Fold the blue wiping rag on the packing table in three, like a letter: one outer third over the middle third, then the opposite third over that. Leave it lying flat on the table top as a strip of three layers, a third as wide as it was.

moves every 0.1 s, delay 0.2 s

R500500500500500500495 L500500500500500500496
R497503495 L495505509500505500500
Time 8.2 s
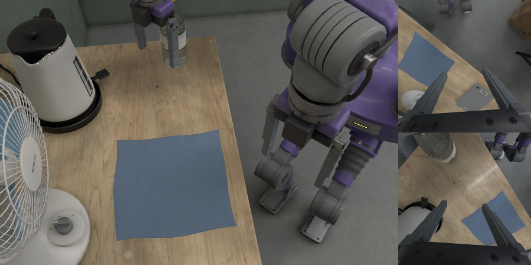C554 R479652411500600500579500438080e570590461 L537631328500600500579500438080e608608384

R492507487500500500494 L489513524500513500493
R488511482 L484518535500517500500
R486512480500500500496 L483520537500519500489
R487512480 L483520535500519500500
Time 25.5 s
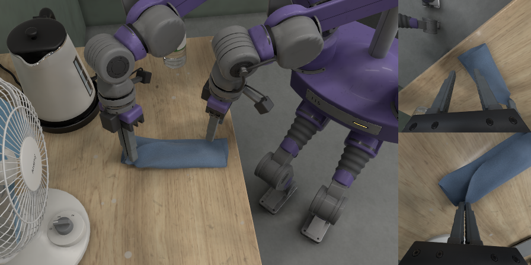C554 R465683365503598480581485443002e544604441 L507678380484598508462501407041e616597401

L463499487501486512500
L464503488501486512500
L466506489502486511500
L470508492502486511500
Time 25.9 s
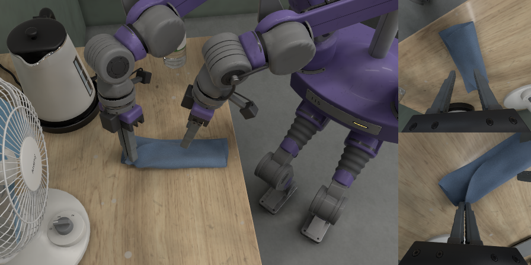C554 R465683365503598480581485443002e544604441 L491677374466594505482499402041e611600399

L476509495502487511500
L486506498501492507500
hold
hold
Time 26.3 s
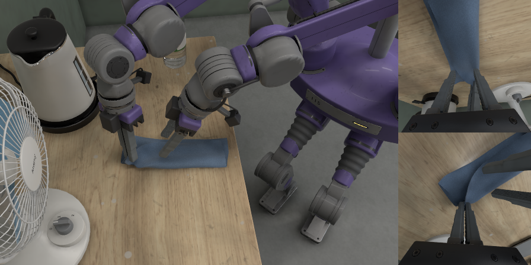C554 R465683365503598480581485443002e544604441 L481680371453588500500500400041e608602398

hold
L501511500
L500520500
L500519500
R500501502 L500512500
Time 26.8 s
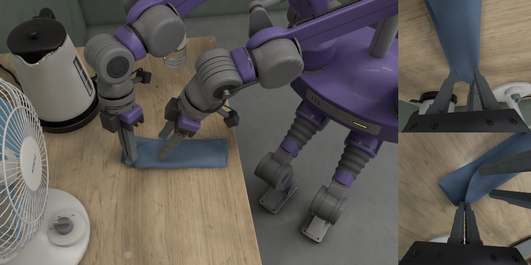C554 R465683365503598480581485443002e544604441 L481683371453588500500500400041e607603398

R501500508
R503500514 L500502500
R503501517
R503501517
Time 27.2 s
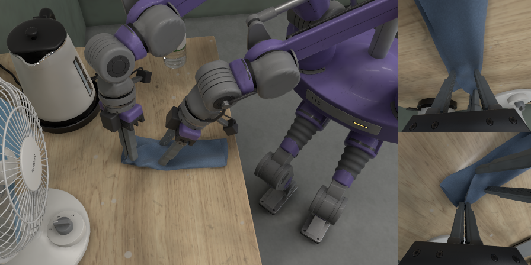C554 R465683367503598480581485443002e545602443 L481688371453588500500500400041e606603398

R502500510 L500501499500500500497
R500500504 L500500499500500500490
L500501499500500500490
R500500500 L500501500500500500505
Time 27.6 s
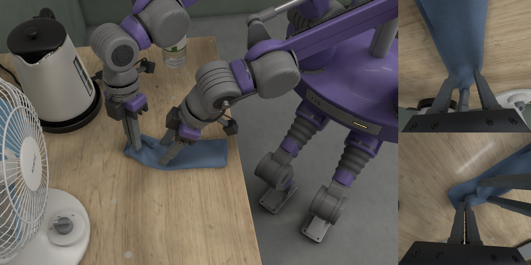C554 R466683373503598480581485443002e547601445 L481688371453588500500500400041e606603398

L500500501500500500509
hold
hold
hold
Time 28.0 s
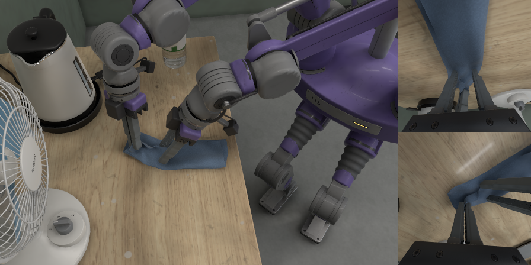C554 R466683373503598480581485443002e547601445 L481688371453588500500500400043e607603398

hold
hold
R498500493
R497500485
R497500481 L500501499
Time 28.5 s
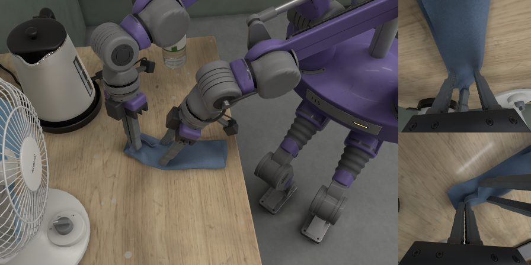C554 R466683371503598480581485443002e546601444 L481688371453588500500500400040e607603398

R497500483500500500514
R495500492
R493500501500500500529
R491500506
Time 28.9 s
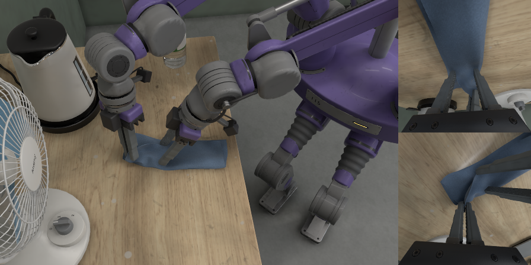C554 R465683365504598480581485443016e543604441 L481688371453588500500500400040e607603398

R491497507500501500500
R497487507500508500500
R503478507500514500500
R504483504500511501500
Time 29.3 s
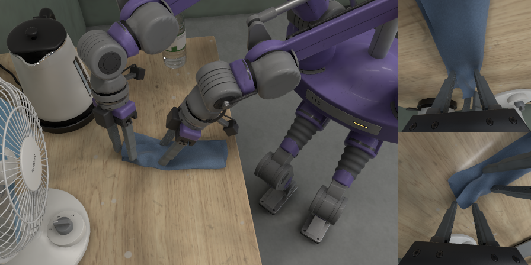C554 R462681368503598480578485439034e543604442 L481688371453588500500500400040e607603398

R501494501
L499501500
hold
R501500499500499500496
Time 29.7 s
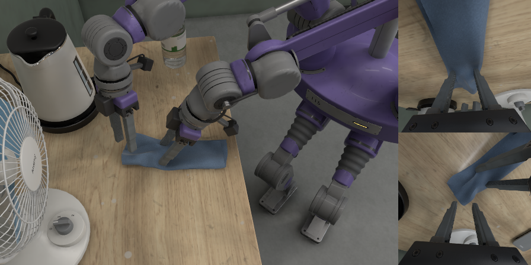C554 R462676369500598480572486432034e545602443 L481688371453588500500500400040e607603398

R502501494502493500500
R502501489504487501492
R502502486505485502500
R503504488505484502496
R503505489506484502500
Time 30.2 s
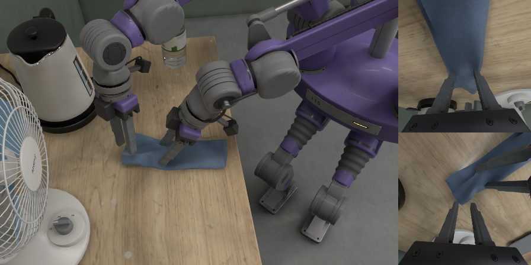C554 R463677365501599485582490443026e543605440 L481688371453588500500500400040e607603398

R502506491506485502500
R502507493505485501500
R501508496505484501500
R501509500505484502500
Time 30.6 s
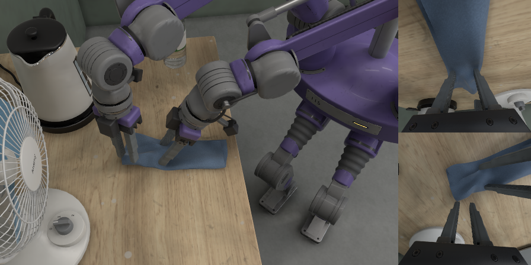C554 R465679362501600492592496461022e540609435 L481688371453588500500500400040e607603398

R501510504505486502500
R500511509503491501500
R499512512
R500511513
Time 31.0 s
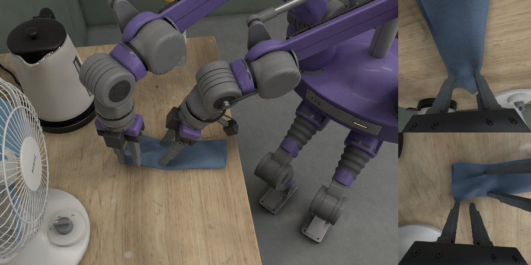C554 R465683362500600499598500481022e540610434 L481688371453588500500500400040e607603398

R500510511
R500509507500500500497
R500505504
R500495502
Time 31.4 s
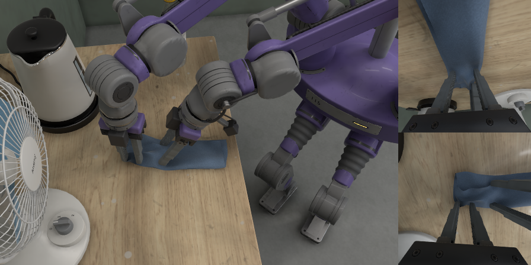C554 R465688367500600500598500483022e541608436 L481688371453588500500500400040e607603398

R499485500
R499474500
R500470500
R501480500
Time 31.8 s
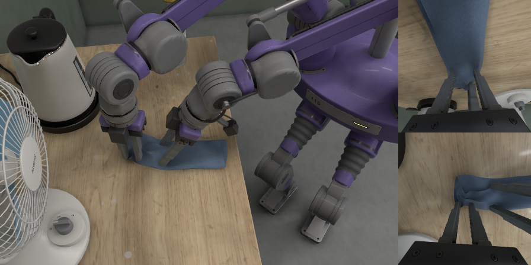C554 R465682368500600500598500483019e542607437 L481688371453588500500500400040e607603398

hold
hold
hold
L506484500500500498500
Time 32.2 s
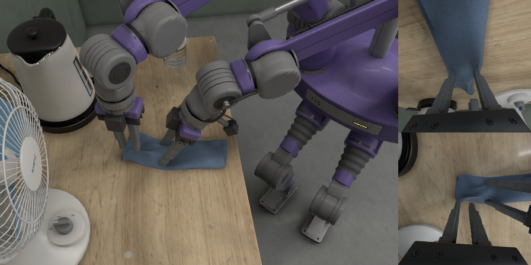C554 R465677368500600500598500483019e542607437 L481688371453588500500500400040e607603398

L513469501500500495503
L520463502500500492500
L524465502500500490505
L528468501500500488500
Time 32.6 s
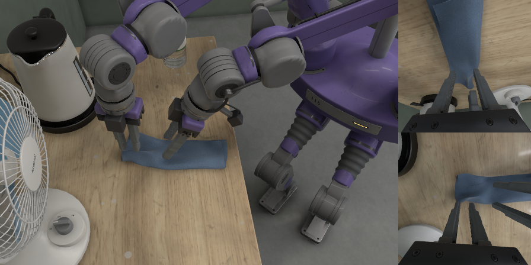C554 R465677368500600500598500483019e542607437 L486677371459591500500500400043e610601399

L531471501500500487505
L533473501500500489500
L532476501500500492500
L521486500
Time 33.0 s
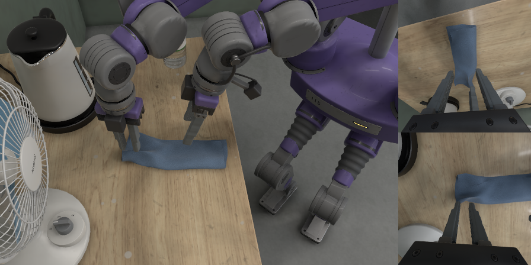C554 R465677368500600500598500483019e542607437 L499664372475597500500500400050e614598400

hold
L500500500500500499500
R499500500
hold
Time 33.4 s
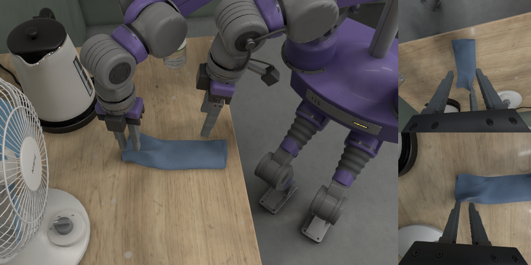C554 R465677368500600500598500483019e542607437 L504661372479598500500500400050e617597401

R500501501501500500500
R501506507506500500500
R501511514510500500500
R500516514510500500500
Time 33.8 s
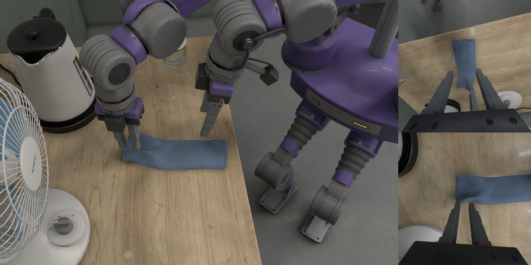C554 R465678369500600503598501482019e542607437 L504660372479598500500500400050e617597401

R500519510509500500500
R500517505
R500514503502500500500
R500509505
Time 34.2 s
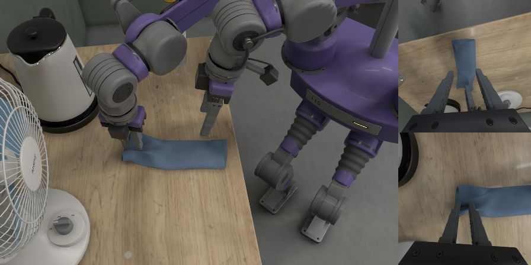C554 R465685373500599515598503483019e541609434 L504661372479598500500500400050e617597401

R500503507
R500500509
R501499509
R501493506
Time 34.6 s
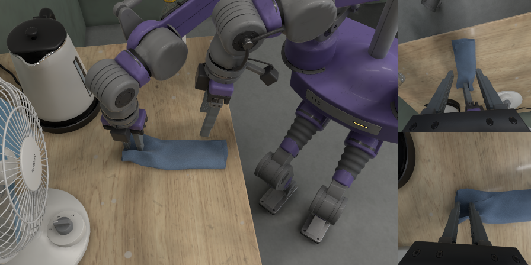C554 R465687377500599516598503483019e541608436 L504661372479598500500500400050e617597401

R500487501499500500500
R499480489494500500500
R500478481490500500500
R500485485492500500500
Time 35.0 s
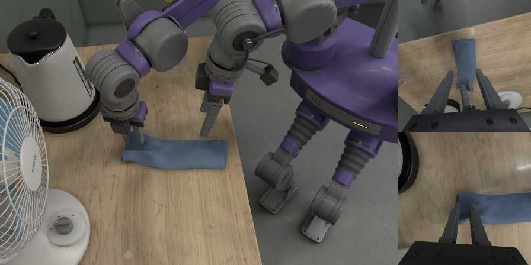C554 R465681375500600510598502483019e542607437 L504661372479598500500500400050e617597401

hold
hold
hold
R500507497494500500500
R500514493490500500500
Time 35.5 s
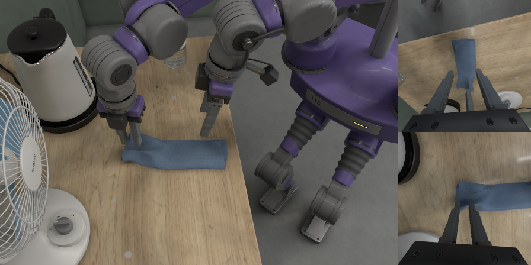C554 R465678372500600505598501483019e543606438 L504661372479598500500500400050e617597401

R500516491492500500500
R500514490
R500513489
R500511490
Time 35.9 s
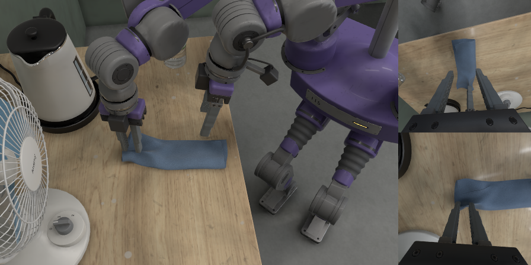C554 R465684369500600495598499482019e543605439 L504661372479598500500500400050e617597401

R500510493
R500507497
R500500499
R500491500
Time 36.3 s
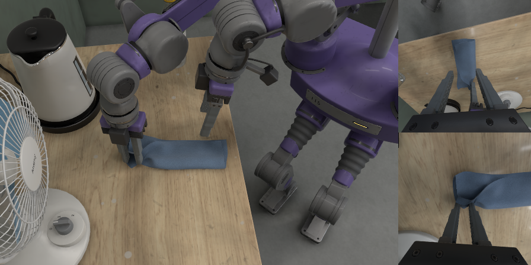C554 R465688366500600495598499483018e542607437 L504661372479598500500500400050e617597401

R500477501
R501464504500500500511
R503459507
R503459509500500500531
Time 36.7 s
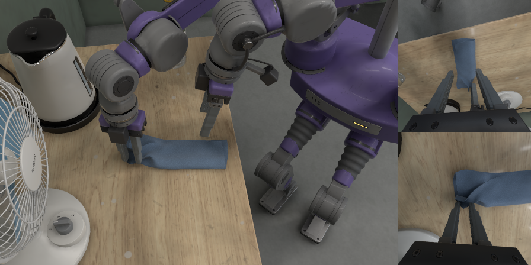C554 R465679366500600495598499483019e543606438 L504661372479598500500500400050e617597401

R503460509
R503463508
R502477504
R500492501
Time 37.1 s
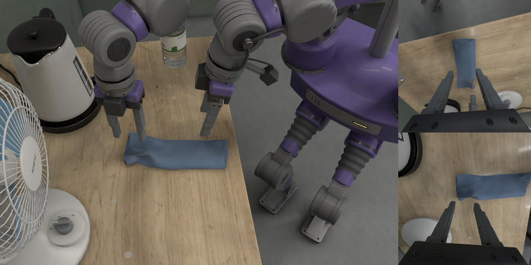C554 R466664370500600495598499483050e545604440 L504661372479598500500500400050e617597401

hold
hold
R496517502501500502493 L494507500500500502500
R492534504502500503485 L488513499500500505497
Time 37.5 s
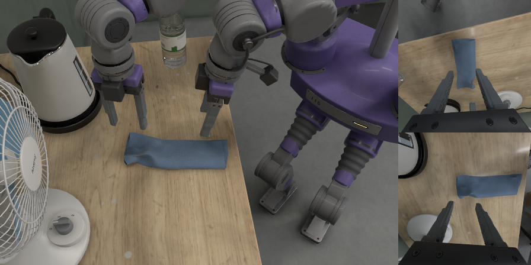C554 R466660370500600495598499483050e545604440 L504661372479598500500500400050e617597401

R491541504502500503500 L485515498500500506500
R492540503502500503500 L485515499500500506500
R495540503502500504500 L486515500500500506500
R497538502502500504500 L486515499500500506497
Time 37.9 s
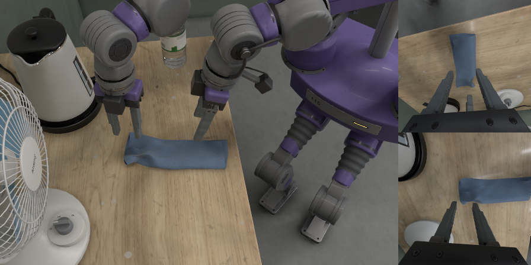C554 R463676372496600498598504483035e545604440 L499667372472596500500500400047e616597400

R499527501502500502500 L485515499500500506500
R500515499501500500490 L485515499500500506500
R502507499 L485514500500500506500
R504503499500500500482 L486514500500500507496
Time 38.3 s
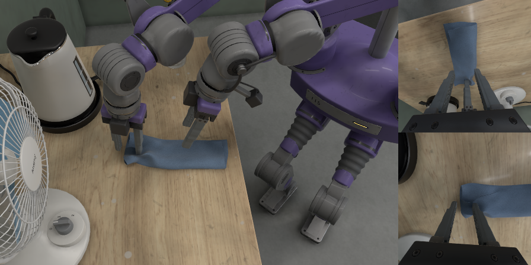C554 R462687372492600500598508483035e544604439 L493672371464593500500500400044e614599400

R505500499 L486514500500500507500
R505500499500500500492 L487513499500500507500
R505500499 L492508499
R505499500500500500495 L498503500
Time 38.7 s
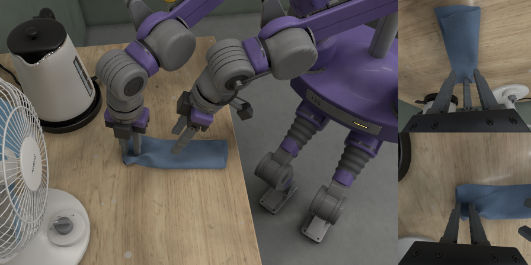C554 R464688372492600500598508483010e545604439 L487678371455589500500500400040e612600399

R505499500
R504498499 L500500500
hold
R500498500
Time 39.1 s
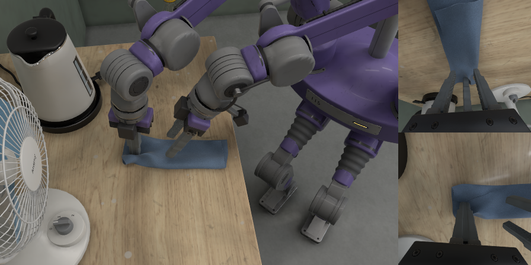C554 R466688372492600500598508483000e546603440 L486680371453588500500500400040e612600399

R498495501
R496492502
R497494501
hold
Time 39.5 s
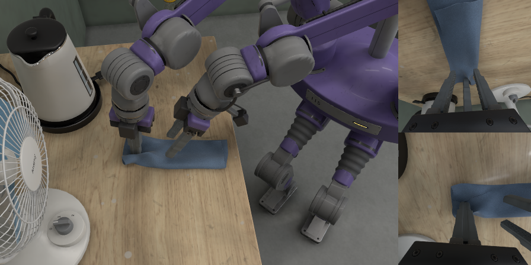C554 R466686372492600500598508483000e546603440 L486680371453588500500500400040e612600399

hold
hold
R497489498500506496520 L509490500500500497503
R494479496500514492500 L518479501500500493506
R495484497499527494500 L522475501500500491500
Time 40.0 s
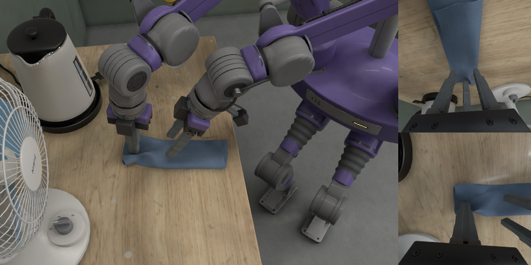C554 R465683371495600500598505480000e545604440 L487678371455589500500500400042e613599399

R498495499499538498500 L523477501500500491500
R500500500500543500500 L525478501500500492500
R500500500500544500500 L526478501500500492504
R500500500500545500500 L526480501500500492500
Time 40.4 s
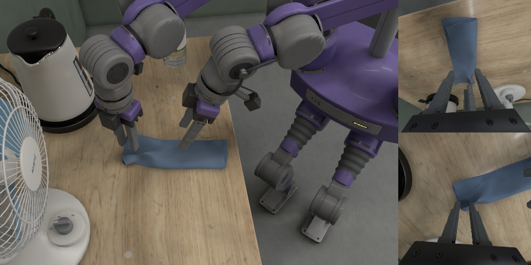C554 R464679371500600500581500441020e542606438 L496669372465594500500500400046e617597401

R499501499500543500500 L525482502500500493500
R497504495500533500500 L516489502500500496500
R495508491500523500500
R496514493503516501500 L500500500
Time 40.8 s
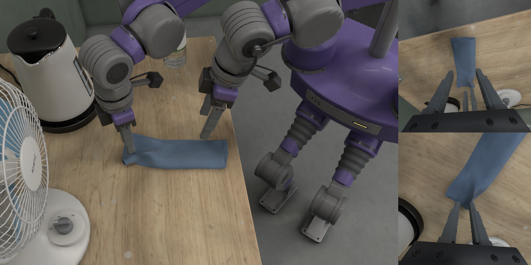C554 R463680370500600500526500404020e541607437 L507661372475597500500500400050e622595402

R498520498505511501500
R500519500503506500500
R500514500501502500506
R500508502500500500500
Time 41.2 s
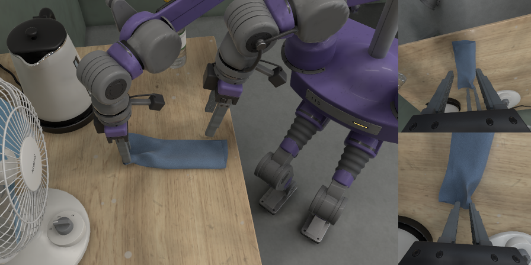C554 R462686368500600505509505401020e539610434 L507661372475597500500500400050e622595402

R500503503499500500512
R499501504
R499501504499500500506
R499501504
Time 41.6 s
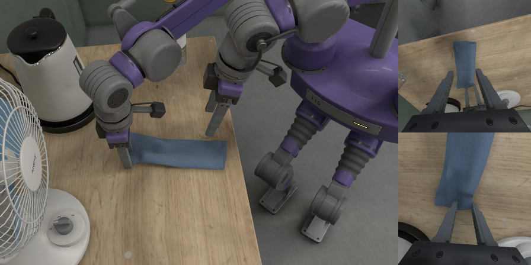C554 R462689369500600504508504400032e539610435 L507661372475597500500500400050e622595402

R499500504
R499496502
R500488501
R501476500499500500500
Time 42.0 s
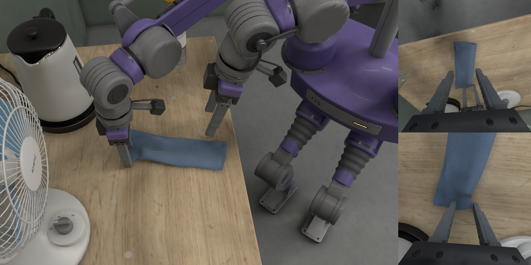C554 R462689370500600503508503400037e540609436 L507661372475597500500500400050e622595402

R501466500498500500506
R502462500
R504462500499499500512
R506462499499500500500
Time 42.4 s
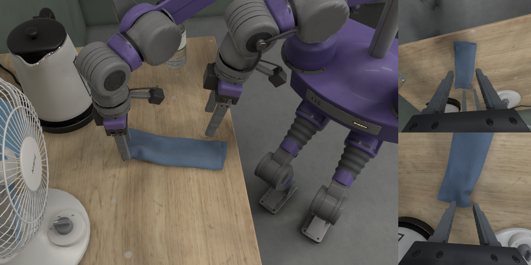C554 R462675370500600502508502400043e541607437 L507661372475597500500500400050e622595402

R506465499499500500500
R504478500499500500500
hold
hold
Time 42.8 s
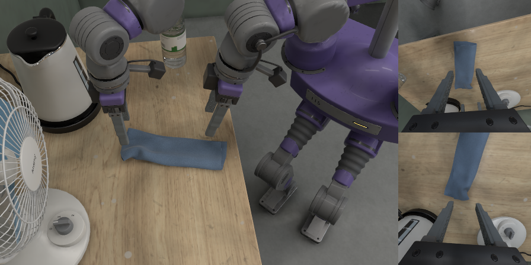C554 R464662370500600501508501400050e542607438 L507661372475597500500500400050e622595402

hold
hold
hold
hold
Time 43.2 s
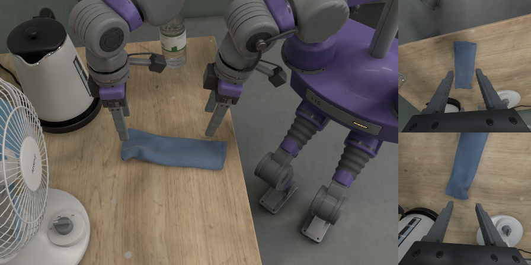C554 R464661370500600500508500400050e542607438 L507661372475597500500500400050e622595402

hold
hold
hold
hold
